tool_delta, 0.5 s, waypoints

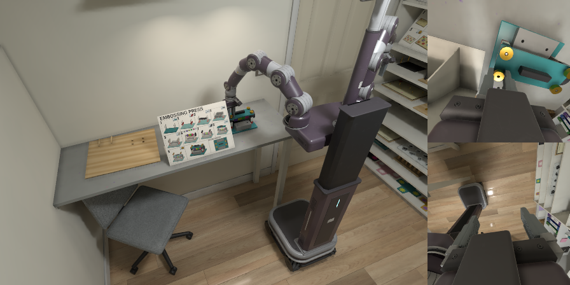R 946 765 1476, 1 100 0, 94 -1 34, 94. L 62 974 1416, 0 100 0, 90 0 43, 23. Base. Camera 1094, -3 65 76, 100 5 0

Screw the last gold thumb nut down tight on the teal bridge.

R500500500 L500500500500500500511 B500500500
